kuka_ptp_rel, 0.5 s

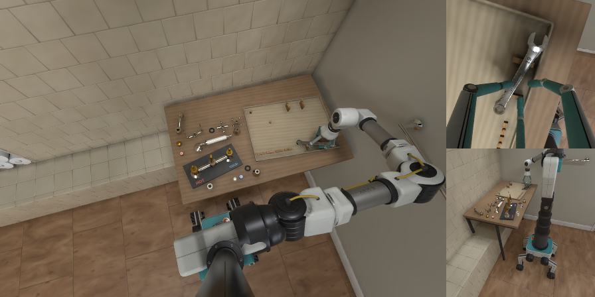R joints 57 99 -86 86 -82 61 7, 314 -639 805, -1 1 -100, -93 37 1, 35, tips 0 -24 200, 21 11 200, -20 11 199. Torso joints 366. Base. Camera 53 -30 1865, 34 -10 -93, -30 -95 -1

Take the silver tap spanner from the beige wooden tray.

PTP_REL {A1 -0.16, A2 -0.18, A3 -0.05, A4 -0.63, A5 0.10, A6 -0.34, A7 -0.05}
GRIP(34.8)
